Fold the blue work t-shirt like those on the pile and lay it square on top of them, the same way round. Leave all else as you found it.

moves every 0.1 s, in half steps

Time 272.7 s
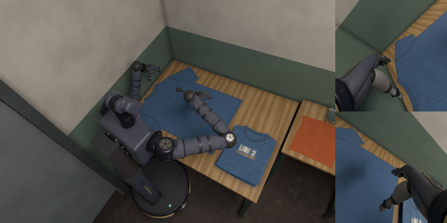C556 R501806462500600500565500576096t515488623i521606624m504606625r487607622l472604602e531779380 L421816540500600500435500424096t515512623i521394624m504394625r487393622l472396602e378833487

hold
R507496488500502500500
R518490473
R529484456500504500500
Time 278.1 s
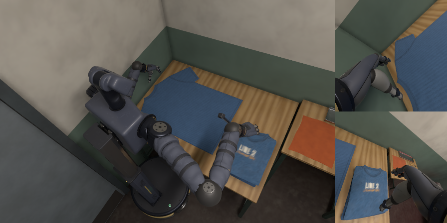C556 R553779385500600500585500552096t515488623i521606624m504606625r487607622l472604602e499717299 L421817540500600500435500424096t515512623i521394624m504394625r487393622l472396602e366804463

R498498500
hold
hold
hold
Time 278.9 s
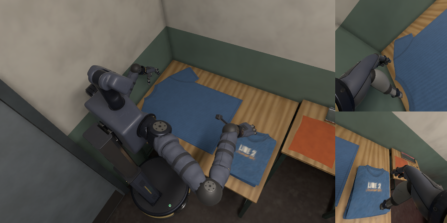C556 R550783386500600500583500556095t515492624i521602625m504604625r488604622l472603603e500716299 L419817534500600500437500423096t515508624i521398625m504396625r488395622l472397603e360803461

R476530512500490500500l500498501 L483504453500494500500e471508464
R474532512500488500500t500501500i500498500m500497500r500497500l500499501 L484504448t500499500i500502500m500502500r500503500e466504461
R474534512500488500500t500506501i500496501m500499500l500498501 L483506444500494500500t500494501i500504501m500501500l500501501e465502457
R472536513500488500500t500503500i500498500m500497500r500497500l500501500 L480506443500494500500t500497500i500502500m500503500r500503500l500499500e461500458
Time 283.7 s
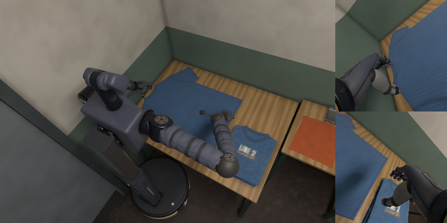C556 R531801420500600500554500584074t515502624i521592625m504591625r488591622l472593608e519721324 L407820506500600500448500415075t515498625i521409626m504409626r488408622l472406607e345806432

R499500502 L539498499500510500500 B498500524
R499500504 L541500499500510500500 B498500524
L541500500500510500500 B498500524
L541500500500510500500 B498500524
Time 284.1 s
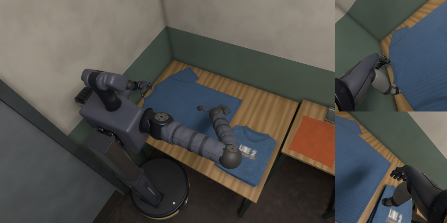C556 R528801429500600500548500588074t515502624i521592625m504591625r488591622l472593608e524721333 L406821506500600500448500415075t515498625i521409626m504409626r488408622l472406607e346806431

R498500500 L543498500500510498500 B497500525
R499500502 L543500498500510498500 B497500525
L543500498500508500500 B498500525
L543500498500510500500 B498500525
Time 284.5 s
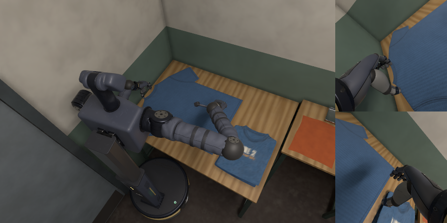C556 R524801438500600500541500591074t515502624i521592625m504591625r488591622l472593608e527721342 L406820506500600500448500414075t515498625i521409626m504409626r488408622l472406607e347806430

L543500500500510500500 B498500525
L543500500500510500500 B498500525
R500498498 L543498500502510500500 B498500524
L543498498502510500500 B497500523
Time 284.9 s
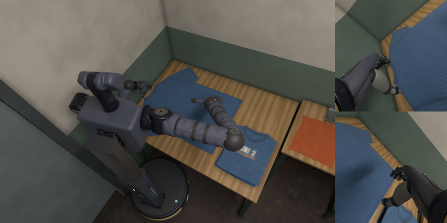C556 R519801447500600500534500594074t515502624i521592625m504591625r488591622l472593608e529721351 L406820507500600501448501415075t515498625i521409626m504409626r488408622l472406607e348806430

R501500496 L543500498500510500500 B497500523
R501500496 L541500499500510498500 B498500522
L539500499500508498500 B498500521
R500500498 L539500499500508500500 B498500520
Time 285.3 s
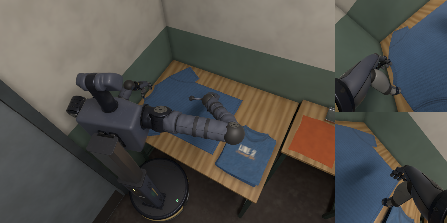C556 R515801454500600500527500596074t515502624i521592625m504591625r488591622l472593608e531721359 L407820506501600500448500415075t515498625i521409626m504409626r488408622l472406607e349805429

R501500498 L537500499500508500500 B498500520
R501500496 L534498498500508500500 B499500519
R503500495500502500500 L533500498500508500500 B499500517
R503500495 L533500498500508500500 B498500516
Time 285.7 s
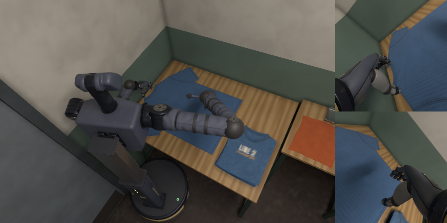C556 R511801459500600500523500597074t515502624i521592625m504591625r488591622l472593608e532720365 L408820506500600500447500415075t515498625i521409626m504409626r488408622l472406607e350805428

R503500495 L533500498500508500500 B498500515
R503498495 L528498497500506500500 B499500513
R503498495500502500500 L526498498500506498500 B499500511
R503500495 L524500498500506498500 B499500510
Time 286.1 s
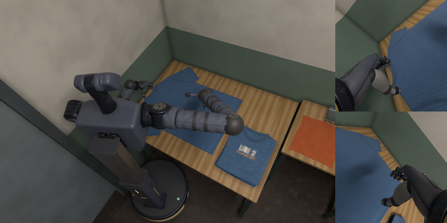C556 R509801462500600500520500598074t515502624i521592625m504591625r488591622l472593608e532720369 L409820506501600500446500416075t515498625i521409626m504409626r488408622l472406607e351804428

R503500495 L520500499500506500500 B499500510
R503500495500502500500 L516500498 B499500508
R503500495 L514500499500502500500 B499500506
R504500493 L514500499502504500500 B500500504
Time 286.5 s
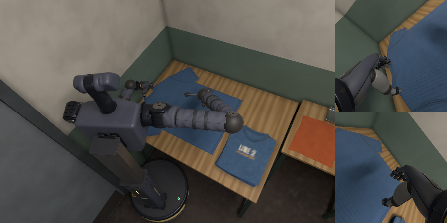C556 R508801463500600500519500598074t515502624i521592625m504591625r488591622l472593608e532719371 L410820506500600500446500416075t515498625i521409626m504409626r488408622l472406607e352803427

R504500493 L512500499
R504500493500502500500 L508500500500502500500
R505500495 L506500499
R503498495 L504500499
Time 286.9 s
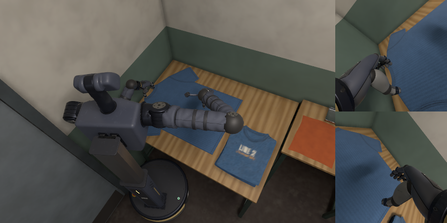C556 R509801462500600500519500598074t515502624i521592625m504591625r488591622l472593608e531719370 L411820506500600500445500417075t515498625i521409626m504409626r488408622l472406607e353803428

L502500500
R500500498
hold
R500500500500502500500
L500500498
